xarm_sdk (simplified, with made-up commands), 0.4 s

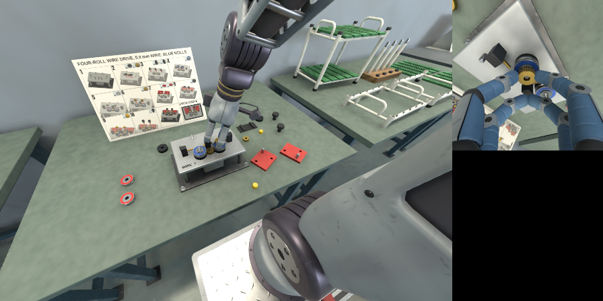R 636 54 130, 16 24 -96, -85 53 -1, 19, tips 19 -18 146, 18 17 145, -18 6 141, -18 -6 142. Base. Head -24 48. Camera 316 158 443, 61 -27 -74, -41 -91 0
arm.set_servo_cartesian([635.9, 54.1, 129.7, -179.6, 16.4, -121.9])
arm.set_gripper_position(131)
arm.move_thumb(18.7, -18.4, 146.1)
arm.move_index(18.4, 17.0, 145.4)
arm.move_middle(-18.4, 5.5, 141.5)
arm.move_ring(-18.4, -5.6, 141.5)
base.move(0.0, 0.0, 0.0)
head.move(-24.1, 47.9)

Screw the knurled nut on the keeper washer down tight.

arm.set_servo_cartesian([641.9, 47.8, 129.8, -179.9, 16.9, -156.0])
arm.set_gripper_position(30)
arm.move_thumb(18.7, -2.2, 139.0)
arm.move_index(18.4, -3.1, 136.8)
arm.move_middle(-18.4, -3.1, 137.3)
arm.move_ring(-18.4, 3.0, 137.3)
base.move(0.0, -0.1, 0.0)
head.move(-24.2, 47.9)
